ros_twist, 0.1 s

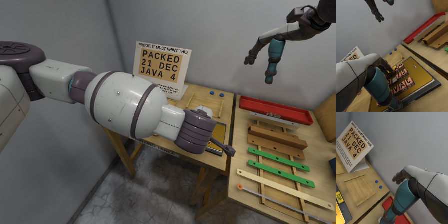R 685 -369 254, 0 0 -100, 100 0 0, 119, tips 21 -14 152, 30 130 154, 6 130 154. L 564 -144 53, 24 0 -97, -87 44 -21, 98, tips 22 1 153, 30 -117 155, 5 -117 155. Base. Head -3 46. Camera 243 -4 493, 70 -3 -72, -5 -100 0

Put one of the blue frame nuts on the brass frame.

right_twist: {linear: {x: 0.000, y: 0.000, z: 0.000}, angular: {x: 0.00, y: 0.00, z: 0.00}}
right_gripper: {position: 0.119}
right_thumb: {thumb_x: 0.000, thumb_y: 0.000, thumb_z: 0.000}
right_index: {index_x: 0.000, index_y: 0.000, index_z: 0.000}
right_middle: {middle_x: 0.000, middle_y: 0.000, middle_z: 0.000}
left_twist: {linear: {x: 0.008, y: -0.002, z: 0.049}, angular: {x: 0.00, y: 0.09, z: -0.09}}
left_gripper: {position: 0.098}
left_thumb: {thumb_x: 0.000, thumb_y: 0.000, thumb_z: 0.000}
left_index: {index_x: 0.001, index_y: -0.013, index_z: 0.001}
left_middle: {middle_x: 0.000, middle_y: 0.000, middle_z: 0.000}
cmd_vel: {linear: {x: 0.000, y: 0.000}, angular: {z: 0.00}}
head: {pan: 0.00, tilt: 0.00}
